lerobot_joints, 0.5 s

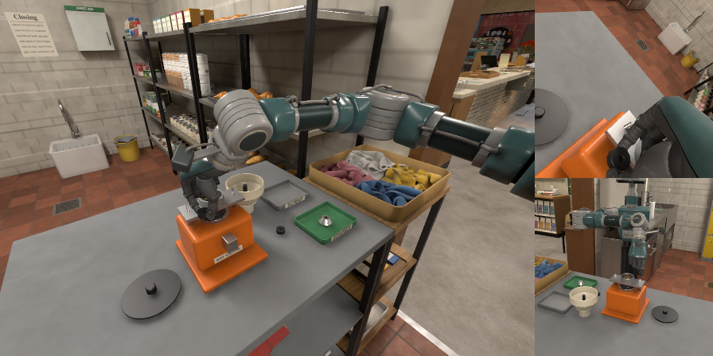R joints 97 14 -87 86 62 -81 70, 612 96 175, 1 0 -100, 100 8 1, 10, tips 15 29 124, 15 63 125, 6 45 63, -10 42 56, -22 42 51. Torso joints 648. Base. Camera 262 326 467, 55 -69 -48, -79 -62 -1
{"j1.pos": 97.4, "j2.pos": 13.5, "j3.pos": -87.4, "j4.pos": 86.2, "j5.pos": 61.9, "j6.pos": -81.1, "j7.pos": 69.8, "grip.pos": 10, "thumb_x.pos": 15.1, "thumb_y.pos": 28.9, "thumb_z.pos": 124.0, "index_x.pos": 15.3, "index_y.pos": 63.0, "index_z.pos": 124.5, "middle_x.pos": 6.5, "middle_y.pos": 44.8, "middle_z.pos": 63.0, "ring_x.pos": -10.4, "ring_y.pos": 42.0, "ring_z.pos": 56.1, "little_x.pos": -22.0, "little_y.pos": 41.9, "little_z.pos": 50.8, "t1.pos": 647.5, "forward.pos": 0.0, "left.pos": 0.0, "turn_left.pos": 0.0}

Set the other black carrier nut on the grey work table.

{"j1.pos": 92.8, "j2.pos": 13.2, "j3.pos": -93.3, "j4.pos": 103.3, "j5.pos": 55.2, "j6.pos": -92.0, "j7.pos": 97.6, "grip.pos": 0, "thumb_x.pos": 17.4, "thumb_y.pos": 52.3, "thumb_z.pos": 116.0, "index_x.pos": 18.9, "index_y.pos": 42.3, "index_z.pos": 116.7, "middle_x.pos": 6.5, "middle_y.pos": 44.9, "middle_z.pos": 63.0, "ring_x.pos": -10.5, "ring_y.pos": 41.8, "ring_z.pos": 56.6, "little_x.pos": -21.6, "little_y.pos": 41.9, "little_z.pos": 50.6, "t1.pos": 641.0, "forward.pos": -0.1, "left.pos": 0.2, "turn_left.pos": 0.0}
